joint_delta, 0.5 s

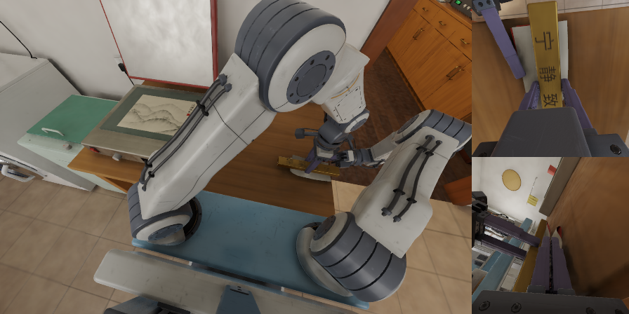R joints 33 75 82 45 106 84, 617 -210 802, -24 97 -1, 36 8 -93, 2. L joints -52 38 96 0 46 -38, 564 -184 826, 0 0 -100, -100 0 0, 35. Torso joints 608. Camera 228 15 1335, 52 12 -85, 22 -98 0

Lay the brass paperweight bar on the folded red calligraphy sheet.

R500500500500500499498 L498528503500469502490
